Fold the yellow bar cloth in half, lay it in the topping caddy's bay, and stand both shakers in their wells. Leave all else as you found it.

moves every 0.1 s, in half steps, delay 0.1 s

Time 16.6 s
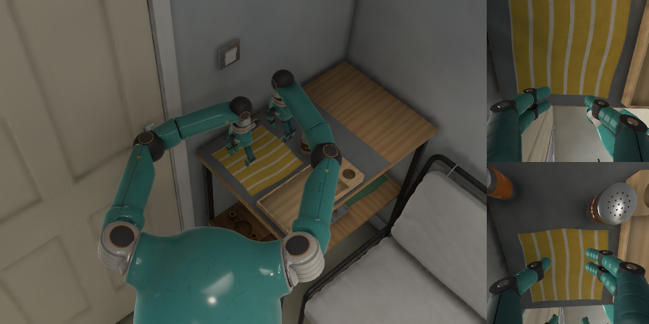C552 R528878578500600500563500422047t500469645i512532646m488532646e556830510 L495882554500600500563500422046t500532645i512468646m488468646e429829520

R497528505t500509498i500492499m500492499 L495520507502500500500t500490498i500508499m500508499
R499530506t500496502i500501501m500501501 L495522507t500504502i500499501m500499501
R499530506 L495526507
R499530504i500503501m500503501 L499526504i500497501m500497501
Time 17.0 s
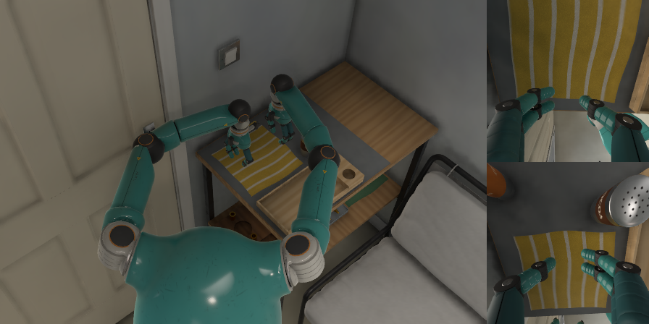C552 R528883580500600500563500422039t500472645i512528646m488528646e555832511 L494886555500600501563500422038t500527645i512472646m488472646e428831520

R501530504 L500526502
R501530504t500499500 L500524502t500501500
R500530502 L498524500
R500530500 L498522498
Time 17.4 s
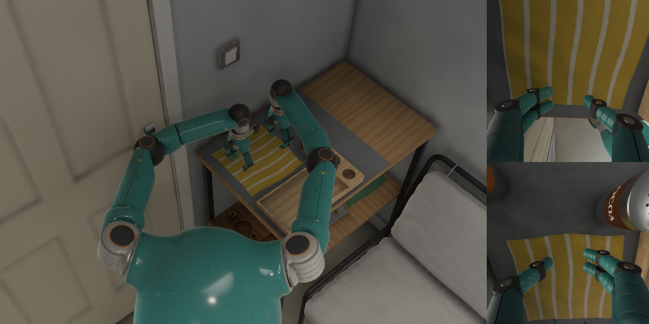C552 R528890580500600500562500422044t500469646i512530647m488530647e554835511 L494892555500600500563500422044t500531646i512470647m488470647e428834520

R500530498 L498522498
R500528498 L500520500
R498520500 L500516500
R498516500 L500510500
